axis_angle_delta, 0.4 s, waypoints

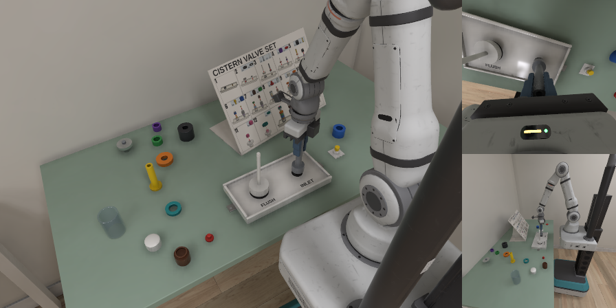R 387 -8 920, 0 0 -100, 39 -92 0, 18. Base. Camera -195 442 1627, 66 -27 -70, -43 -90 -7

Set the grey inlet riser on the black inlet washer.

position: -0.1 0.0 -0.1; rotation: 0.00 0.00 -1.00 51.8; gripper: 0.0
base: 0.0 0.0 0.0
